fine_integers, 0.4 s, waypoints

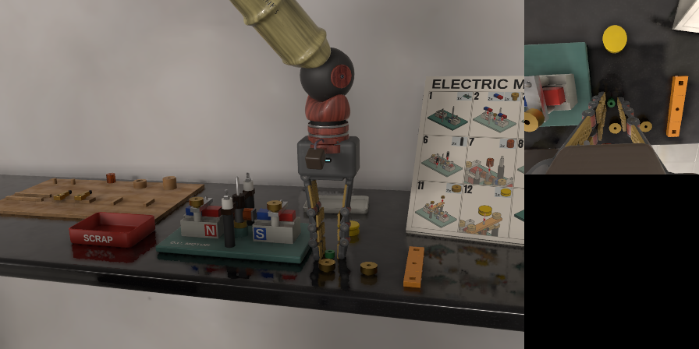R 360 -637 20, 0 0 -100, -28 -96 0, 24. Camera -516 -565 376, 97 4 -26, 3 -100 -5
35981,-63690,2032,-31102,4425,7,2406

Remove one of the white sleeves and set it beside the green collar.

36199,-62397,8319,-31096,4424,7,2881
